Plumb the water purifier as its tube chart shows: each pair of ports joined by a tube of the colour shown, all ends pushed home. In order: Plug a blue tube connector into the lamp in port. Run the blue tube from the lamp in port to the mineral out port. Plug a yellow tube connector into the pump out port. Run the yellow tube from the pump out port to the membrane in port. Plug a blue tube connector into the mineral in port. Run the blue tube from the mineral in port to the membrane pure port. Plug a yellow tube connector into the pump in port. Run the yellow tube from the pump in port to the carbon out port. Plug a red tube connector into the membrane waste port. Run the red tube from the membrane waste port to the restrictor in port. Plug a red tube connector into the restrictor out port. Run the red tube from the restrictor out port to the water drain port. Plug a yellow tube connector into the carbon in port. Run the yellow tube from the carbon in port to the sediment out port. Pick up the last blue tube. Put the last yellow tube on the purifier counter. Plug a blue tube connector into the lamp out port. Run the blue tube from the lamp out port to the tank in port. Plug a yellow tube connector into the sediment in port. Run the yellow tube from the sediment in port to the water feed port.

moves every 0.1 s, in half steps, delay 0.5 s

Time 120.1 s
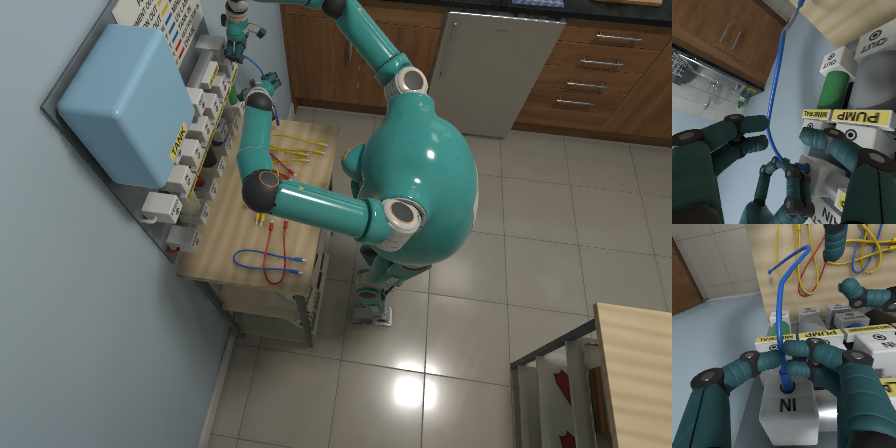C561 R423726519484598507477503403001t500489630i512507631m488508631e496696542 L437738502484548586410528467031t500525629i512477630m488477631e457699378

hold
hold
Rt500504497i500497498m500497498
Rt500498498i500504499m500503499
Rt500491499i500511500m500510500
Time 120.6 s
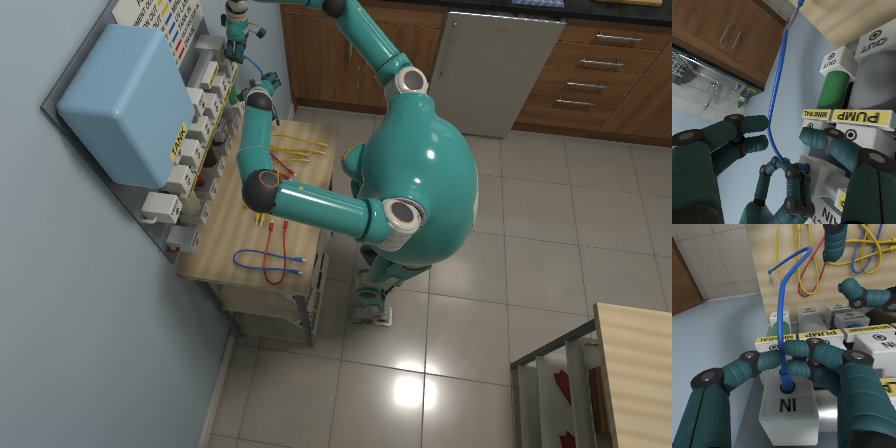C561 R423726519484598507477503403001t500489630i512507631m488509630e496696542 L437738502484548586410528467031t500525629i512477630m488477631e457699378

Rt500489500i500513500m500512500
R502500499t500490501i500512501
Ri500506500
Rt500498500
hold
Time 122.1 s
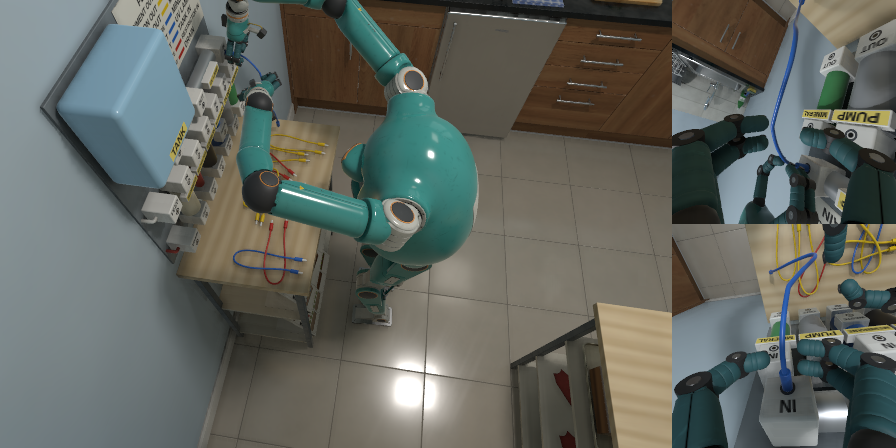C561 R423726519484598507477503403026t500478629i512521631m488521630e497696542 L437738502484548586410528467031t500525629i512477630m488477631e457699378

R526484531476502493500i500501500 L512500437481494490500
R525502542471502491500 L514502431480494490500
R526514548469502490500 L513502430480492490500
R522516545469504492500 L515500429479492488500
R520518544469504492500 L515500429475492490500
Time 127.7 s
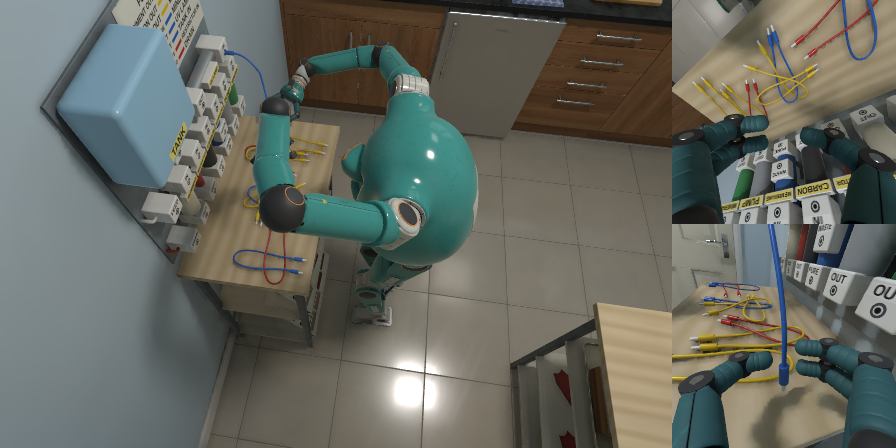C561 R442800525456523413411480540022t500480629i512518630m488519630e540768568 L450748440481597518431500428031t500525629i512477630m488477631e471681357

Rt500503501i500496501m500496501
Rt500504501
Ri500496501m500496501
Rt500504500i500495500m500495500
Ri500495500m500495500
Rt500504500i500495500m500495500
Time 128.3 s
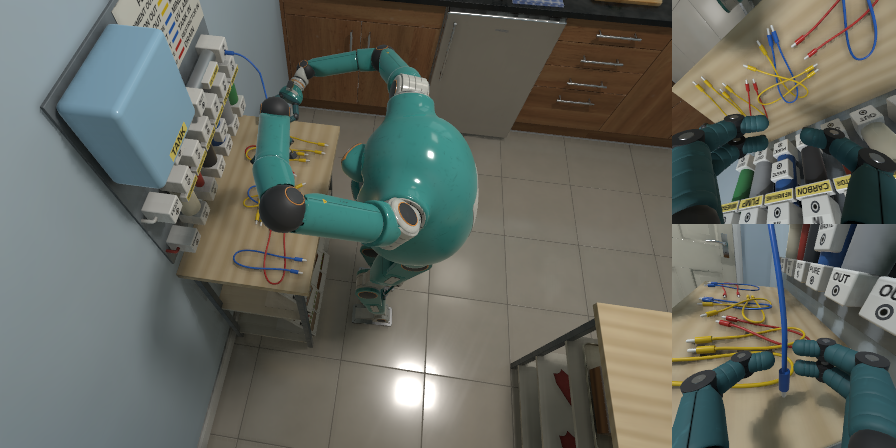C561 R442801524456523413411480540016t500483628i512516630m488516630e540769567 L450748440481597518431500428031t500525629i512477630m488477631e471681357

Rt500504500i500495500m500495500
Rt500504500i500495500m500495500
Rt500504500i500495500m500495500
Rt500504500i500494500m500495500
Rt500500499i500494499m500494499
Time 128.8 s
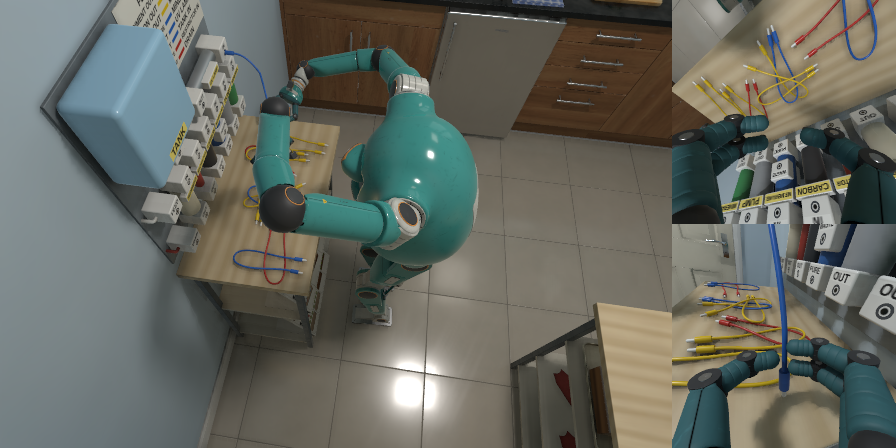C561 R442801524456523413411480540005t500488629i512509631m488510631e540769567 L450748440481597518431500428031t500525629i512477630m488477631e471681357

Rt500503497i500496497m500496497
Rt500507496i500494496m500494496
Rt500510495i500493495m500494496
Rm500494496
Ri500493495
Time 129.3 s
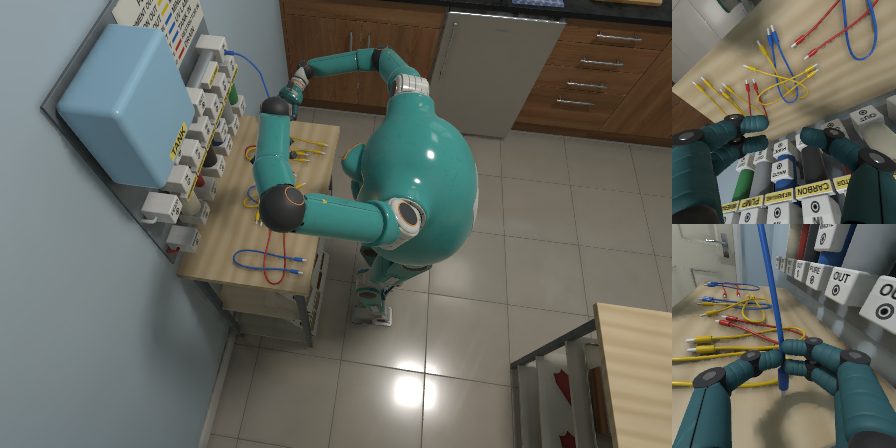C561 R442801524456523413411480540000t500490631i512505633m488506633e540769567 L450748440481597518431500428031t500525629i512477630m488477631e471681357

hold
Rm500493495
hold
hold
R500498500501498504500e500512494
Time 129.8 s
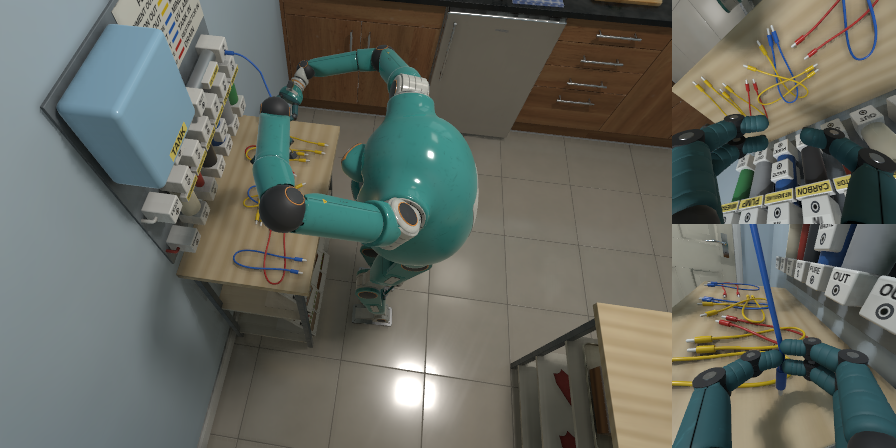C561 R442801524456523413411480540000t500490631i512505633m488505632e540769567 L450748440481597518431500428031t500525629i512477630m488477631e471681357

R498494501503494509500
R497492499507490513500e490518491
R496492499510488516500e488522489
R496492499510488518500
R496488499511486519500e484510491
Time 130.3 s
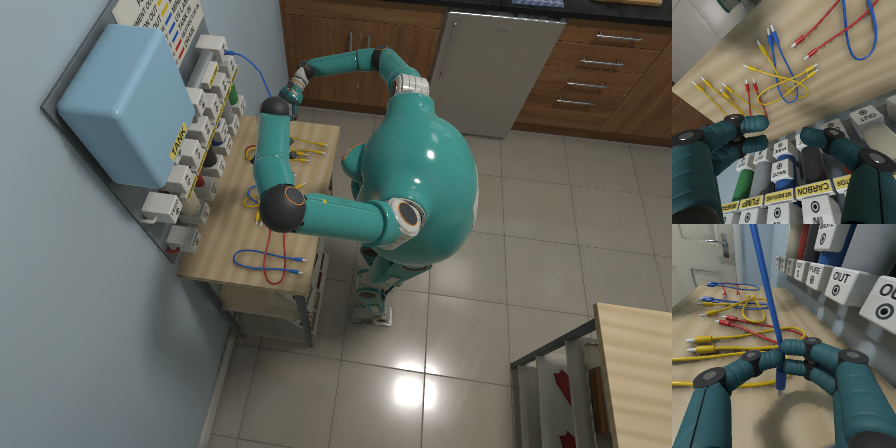C561 R442801524456523413411480540000t500490631i512505633m488505632e540770567 L450748440481597518431500428031t500525629i512477630m488477631e471681357

R496490499512486521500
R494490500512486521500
R494490500512486521500
R496490499512484521500
R496490499511484519500
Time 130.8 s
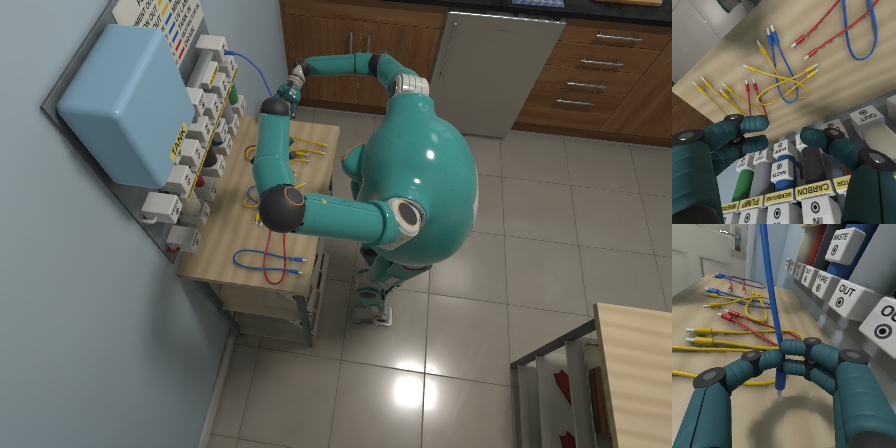C561 R441798524462524411411464529000t500490631i512505633m488505632e536774564 L450748440481597518431500428031t500525629i512477630m488477631e471681357

R494490500511486519500
R493492498514486521500
R493492498514486521500
R494492500511486519500
R494494500512484521500
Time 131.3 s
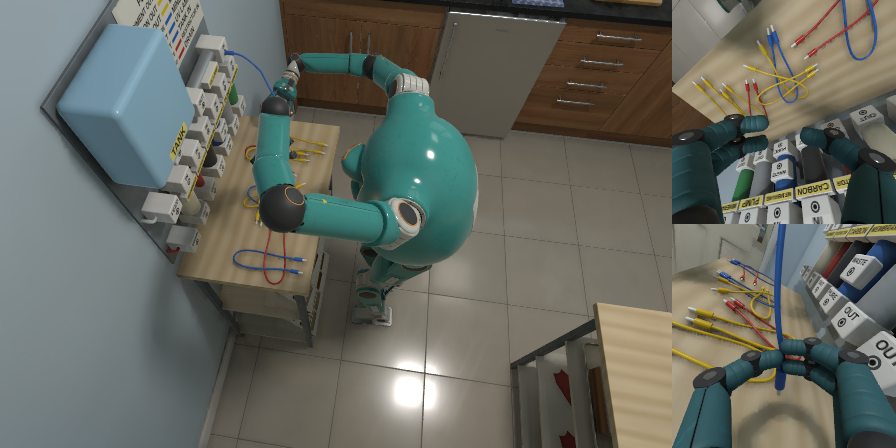C561 R440796524470527409418445511000t500490631i512505633m488505632e530774563 L450748440481597518431500428031t500525629i512477630m488477631e471681357

R496494499512484521500
R494494500511486519500
R493492498512486521500
R493494498514486521500
R494494500511486519500e483484500
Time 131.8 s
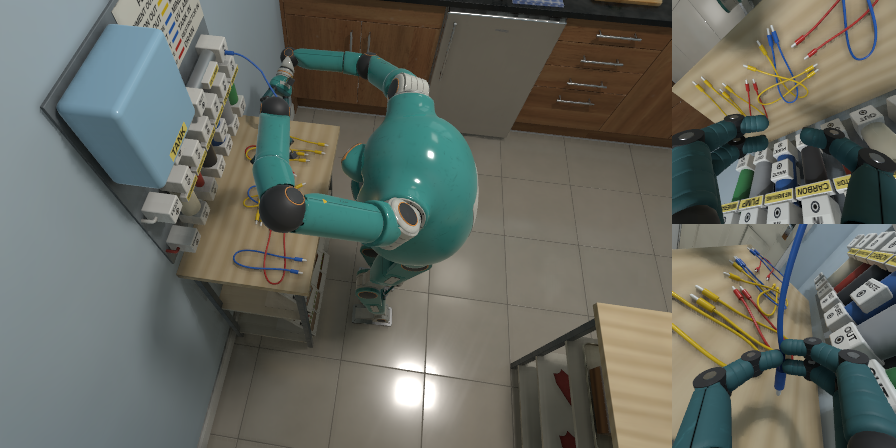C561 R439794524476533409429430493000t500490631i512505633m488505632e525772562 L450748440481597518431500428031t500525629i512477630m488477631e471681357

R494494500511486519500
R492494501512484521500
R491496499514484521500
R491494499514486521500
R493494498512486521500
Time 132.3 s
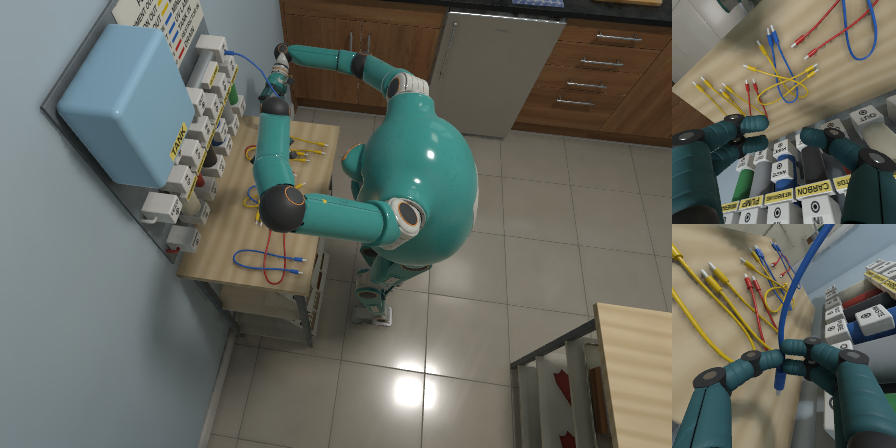C561 R437792523482540410447419475000t500490631i512505633m488505632e520770561 L450748440481597518431500428031t500525629i512477630m488477631e471681357

R491496499512486521500
R491496499511486519500
R491496499511486519500
R492496501512486521500
R494496500511486519500
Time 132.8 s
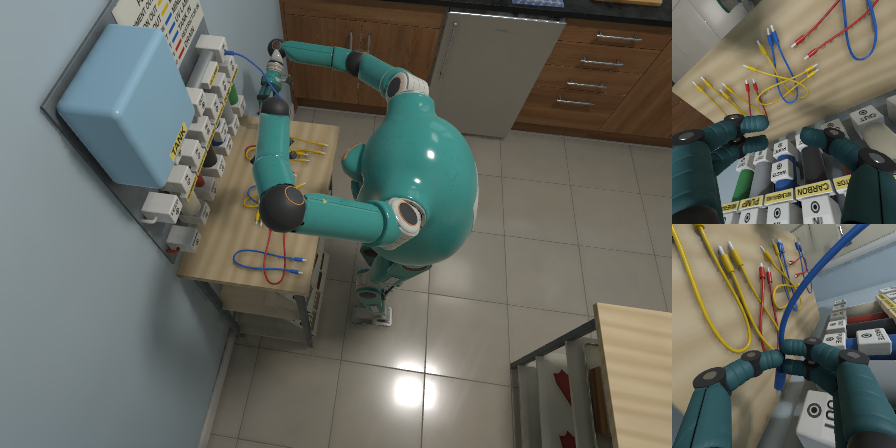C561 R435791524486547413468415459000t500490631i512505633m488505632e516767560 L450748440481597518431500428031t500525629i512477630m488477631e471681357

R496496499510488516500
R496498499506492511500
R496500499505496507500
hold
hold
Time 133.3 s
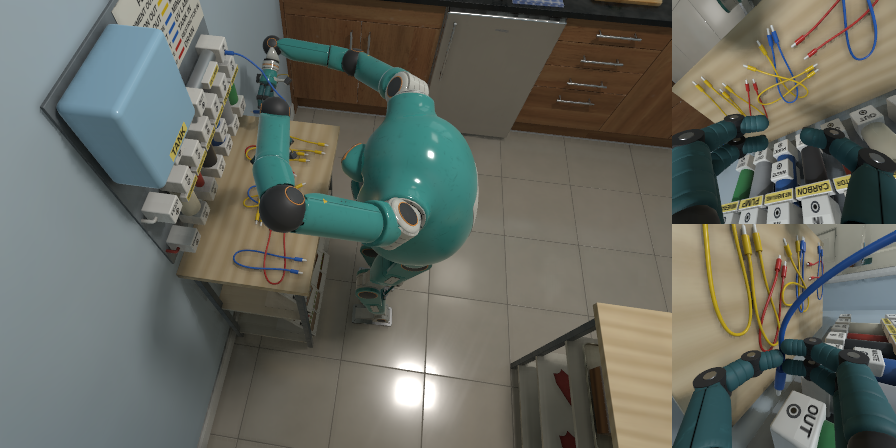C561 R433790524488554417491416447000t500490631i512505633m488505632e512765559 L450748440481597518431500428031t500525629i512477630m488477631e471681357

hold
R498498501501500502500
R494498500500498506500
R487498500501498508500
R484500502501500510500
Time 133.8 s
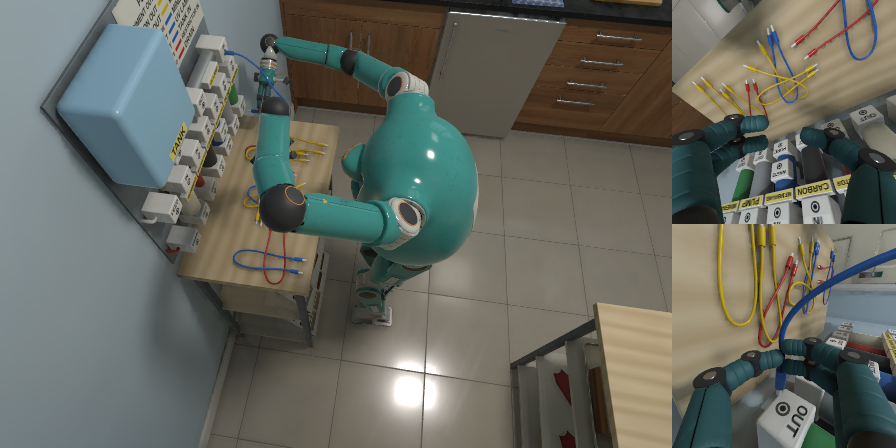C561 R432790523489557419500418442000t500490631i512505633m488505632e512765559 L450748440481597518431500428031t500525629i512477630m488477631e471681357

R488500502501500508500
R494500500
R497500499501500502500
hold
hold
hold
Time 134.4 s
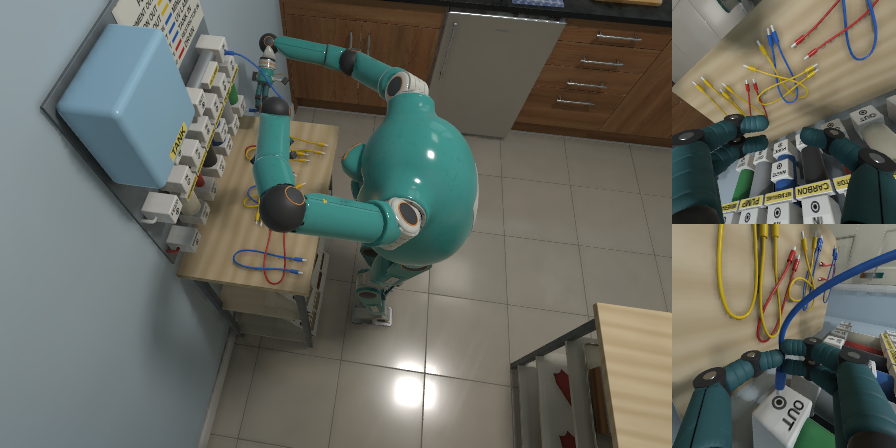C561 R429789524485557419506419442000t500490631i512505633m488505632e510765558 L450748440481597518431500428031t500525629i512477630m488477631e471681357

R498500501
R497500503
R496500501
R496500501
R494500502
R494500500
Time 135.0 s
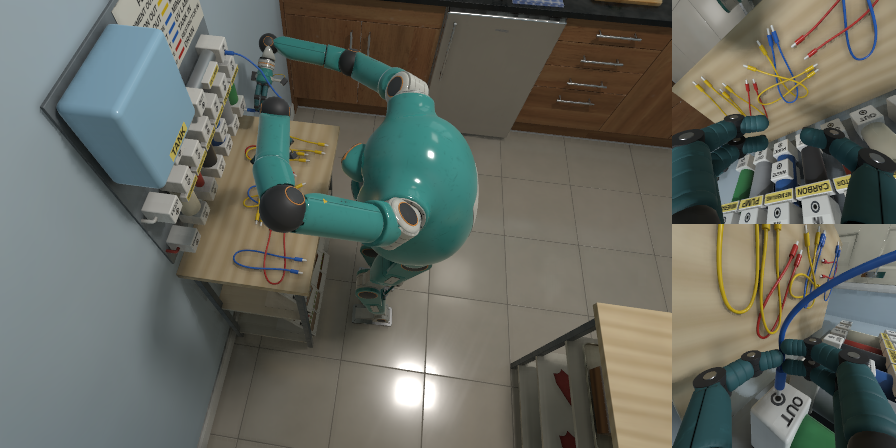C561 R428789524485557419507419441000t500490631i512505633m488505632e510765558 L450748440481597518431500428031t500525629i512477630m488477631e471681357

R494500500
R500500500500500500500
hold
hold
hold
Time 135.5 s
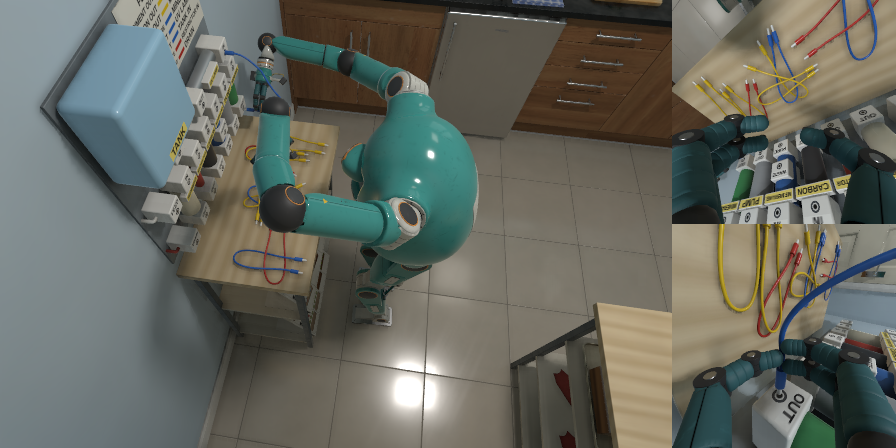C561 R427789524485557419507419441000t500490631i512505633m488505632e509765557 L450748440481597518431500428031t500525629i512477630m488477631e471681357

hold
hold
hold
R498498501501500502500
hold
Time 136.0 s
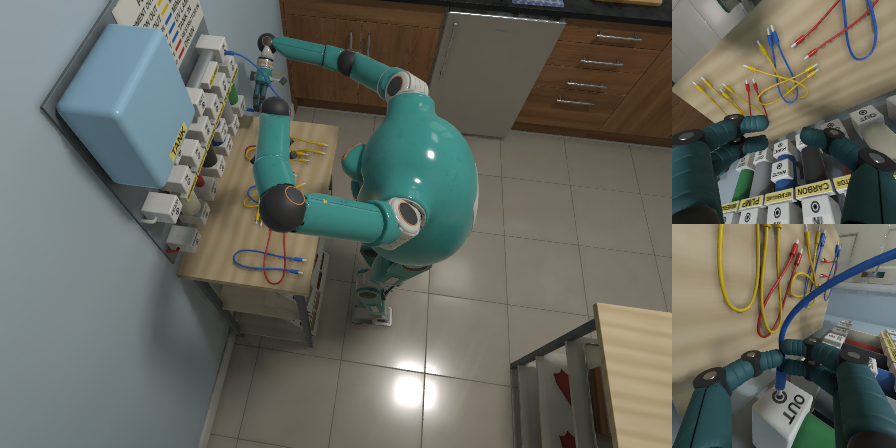C561 R427789524485557419507419441000t500490631i512505633m488505632e509765557 L450748440481597518431500428031t500525629i512477630m488477631e471681357

R496498501
R496500501
R496500499
hold
hold
hold
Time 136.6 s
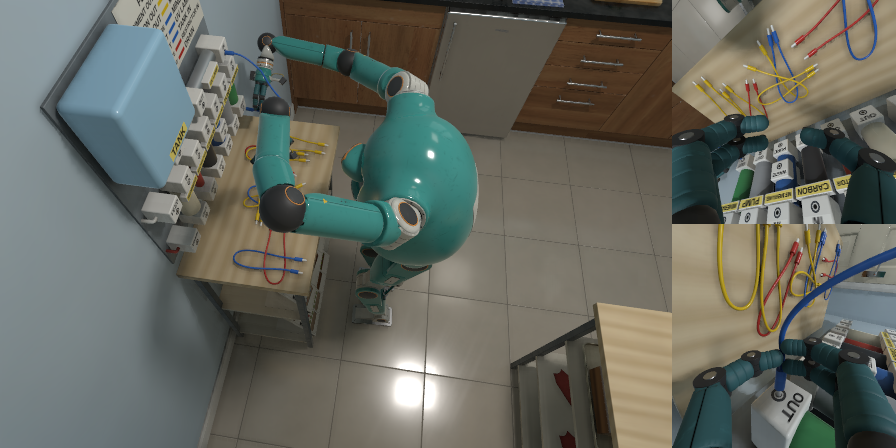C561 R427789524485557420507419441000t500490631i512505633m488505632e509764557 L450748440481597518431500428031t500525629i512477630m488477631e471681357

R496502501
hold
hold
hold
hold
R496500501
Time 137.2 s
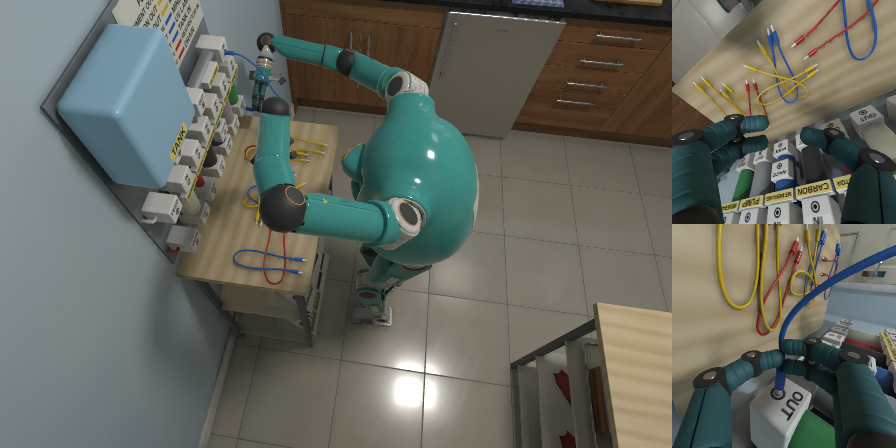C561 R427789524485557419507419441000t500490631i512505633m488505632e508764557 L450748440481597518431500428031t500525629i512477630m488477631e471681357

R494500502
R494500502
R494500502
R494500500
R494500500
hold
R494500500
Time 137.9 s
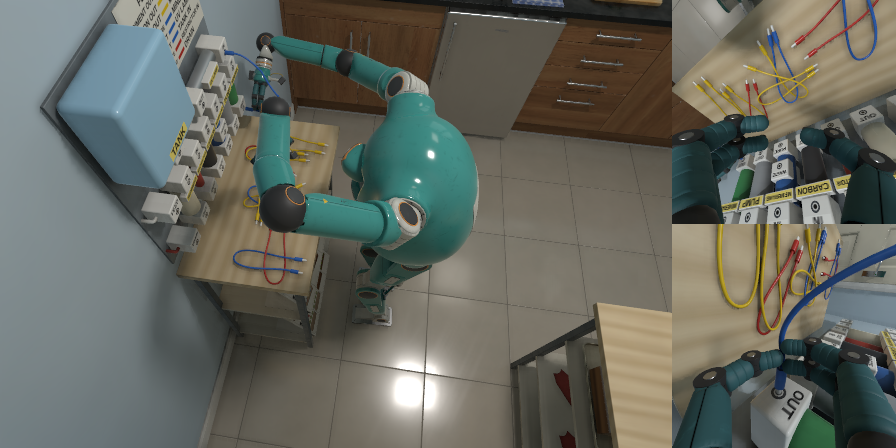C561 R426789524485557419507419441000t500490631i512505632m488505632e507764556 L450748440481597518431500428031t500525629i512477630m488477631e471681357

hold
R494500500
R492500501
hold
hold
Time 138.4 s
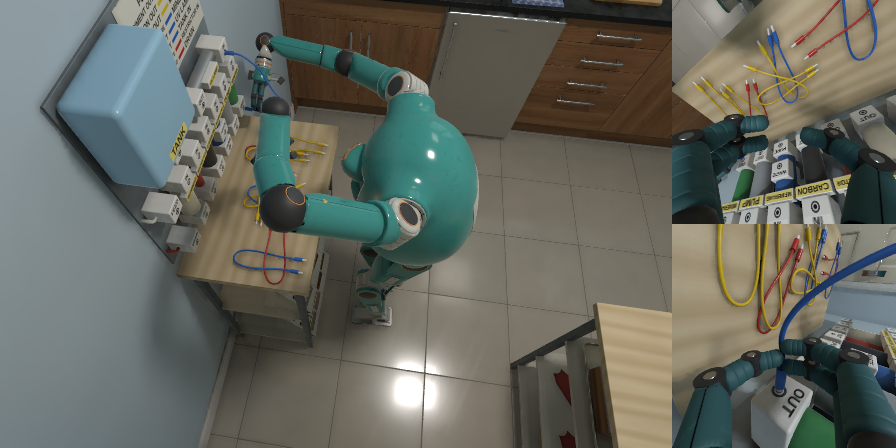C561 R425789525485557420507419441000t500490631i512505632m488505632e507764556 L450748440481597518431500428031t500525629i512477630m488477631e471681357

hold
R492500501
hold
hold
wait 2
R492500501
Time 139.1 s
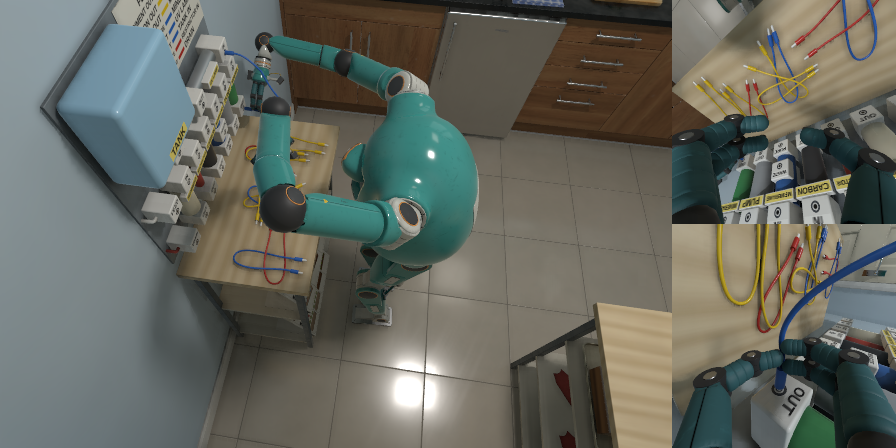C561 R425789525485557420507419441000t500490631i512505632m488505632e506764556 L450748440481597518431500428031t500525629i512477630m488477631e471681357

hold
hold
hold
hold
R491500499
hold
R492500501
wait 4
R489500500
hold
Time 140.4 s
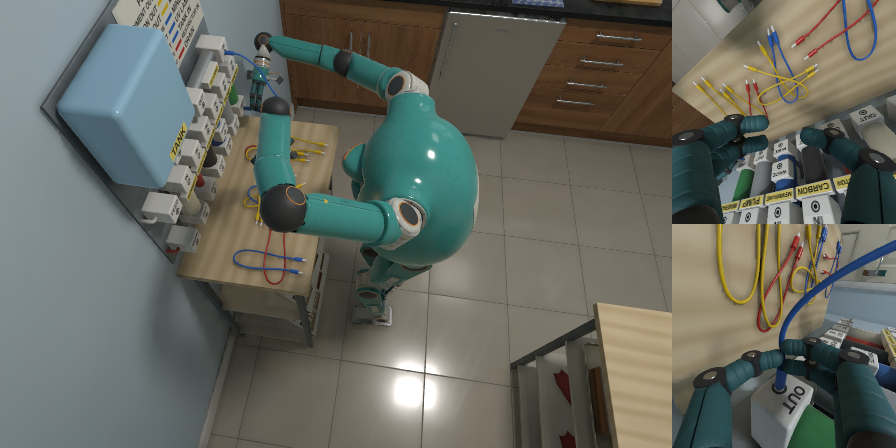C561 R424789525485557420507419441000t500491631i512505632m488506632e505763555 L450748440481597518431500428031t500525629i512477630m488477631e471681357

R490500501
R488500502
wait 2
R492500501
R489500500
hold
R490500501
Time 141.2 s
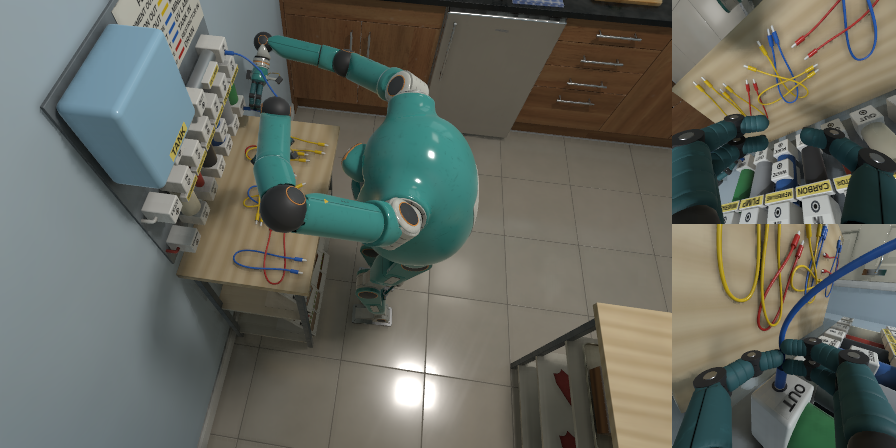C561 R424789525485557419507419441000t500491631i512505632m488506632e504763555 L450748440481597518431500428031t500525629i512477630m488477631e471681357

R488500502
hold
hold
hold
R487502500
hold
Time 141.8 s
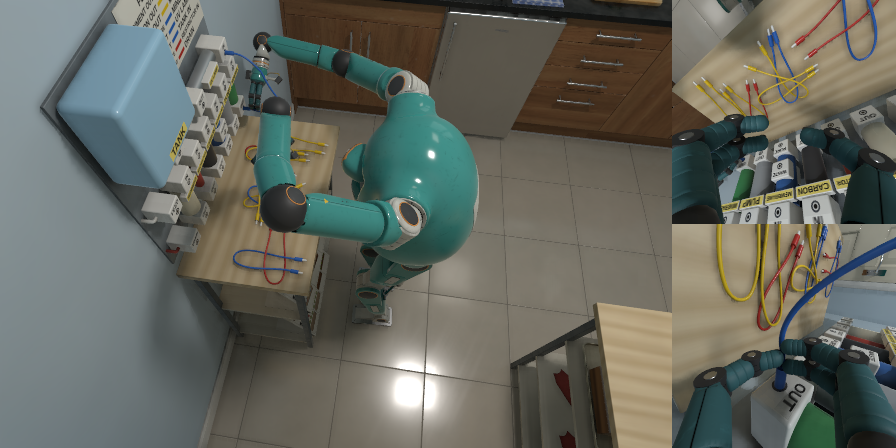C561 R423789525485557419507419441000t500491631i512505632m488506632e504763554 L450748440481597518431500428031t500525629i512477630m488477631e471681357

R487500500
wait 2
R494500500
R506500498
R512500498
R511500496
R511502496t500507495i500493496m500494496
Rt500508495m500493496
Ri500492495
